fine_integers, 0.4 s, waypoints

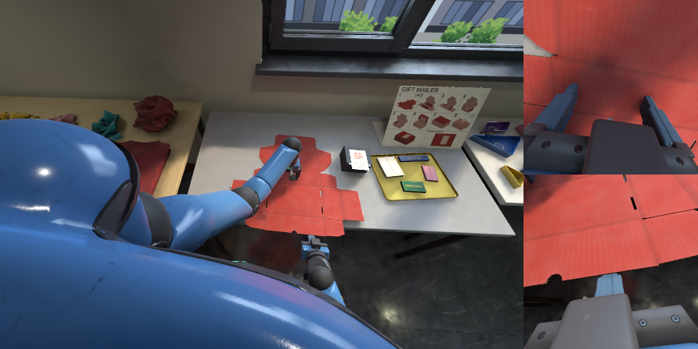R 376 -56 770, 72 25 -65, 33 -94 0, 0. L 602 141 775, 1 0 -100, 33 -94 0, 93. Base. Camera 90 29 1596, 48 23 -85, 43 -90 0
37615,-5575,76960,-26917,-4616,-12466,0,60194,14117,77504,-30946,-5284,-214,9338,0,0,0

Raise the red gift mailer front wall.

38277,-5248,80432,-26924,-4620,-12455,34,60145,14199,76878,-30937,-5279,-231,9362,-5,-3,1
